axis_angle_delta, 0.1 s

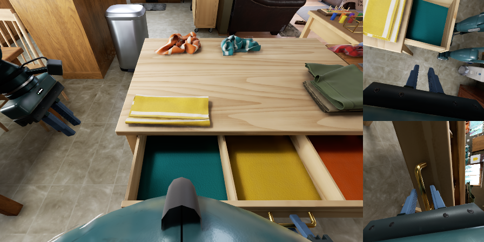R 221 -322 710, 87 0 -50, 50 -1 87, 34. L 389 275 950, -1 -34 -94, -100 0 1, 24. Base. Head 0 48. Camera 108 0 1281, 67 0 -74, 0 -100 0

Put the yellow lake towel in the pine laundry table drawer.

right position: -0.1 0.1 0.1; rotation: -0.22 0.34 0.91 0.1
left position: 0.0 0.0 0.0
base: 0.0 0.0 0.0
head: 0.1 0.0
